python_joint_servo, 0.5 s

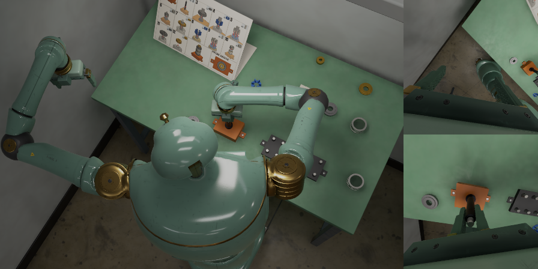R joints 71 27 -93 110 98 -101 -58, 362 -77 968, 0 0 -100, -11 -99 0, 20. L joints 107 74 -82 103 153 -141 85, 394 419 1250, 0 0 -100, 0 -100 0, 110. Torso joints 448. Base. Camera -265 -117 2548, 34 8 -94, 0 -100 -9
right.servo_j([1.231, 0.475, -1.630, 1.913, 1.713, -1.771, -1.013])
right.gripper.move(0.020)
left.servo_j([1.860, 1.293, -1.439, 1.804, 2.675, -2.454, 1.492])
left.gripper.move(0.110)
torso.move(0.448)
base.move(0.000, 0.000, 0.000)

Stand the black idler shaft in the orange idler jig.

right.servo_j([1.226, 0.475, -1.631, 1.911, 1.707, -1.768, -1.015])
right.gripper.move(0.050)
base.move(0.000, 0.000, 0.001)
